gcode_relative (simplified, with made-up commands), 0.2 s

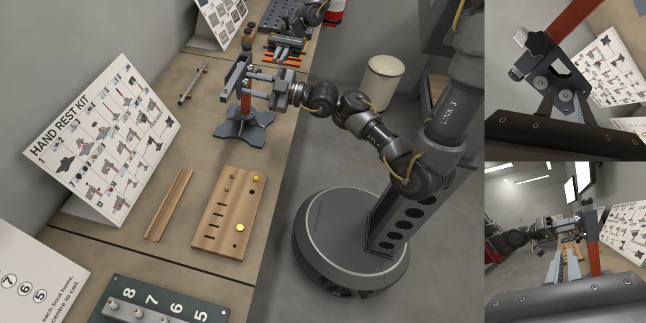R 468 -10 226, 1 100 0, 100 -1 1, 10. L 508 171 251, 100 0 0, 0 80 -60, 34. Base. Camera 295 856 771, 20 -61 -77, -95 -33 1

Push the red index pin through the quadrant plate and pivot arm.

T1 G91 G1 X0.0 Y0.0 Z0.0 A0.0 B0.0 C0.0 S9.8
T2 G91 G1 X-13.8 Y0.0 Z0.2
